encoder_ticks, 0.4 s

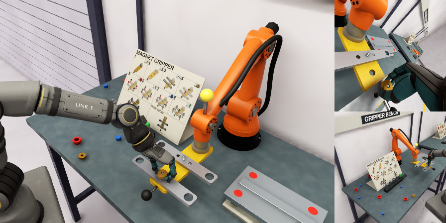R joints 29 5 17 113 -42 41 70, 468 -151 170, 0 0 -100, 58 -82 0, 22, tips 13 20 104, 18 55 106, 3 54 105. Torso joints 553. Base. Camera 204 -597 782, 42 68 -60, 86 -52 1
2372,2102,2244,3337,1575,2516,2843,22,13,20,104,18,55,106,3,54,105,553,0,0,2048

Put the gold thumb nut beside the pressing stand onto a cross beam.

2371,2104,2244,3336,1573,2518,2851,26,13,18,104,18,58,106,3,57,105,553,0,0,2048
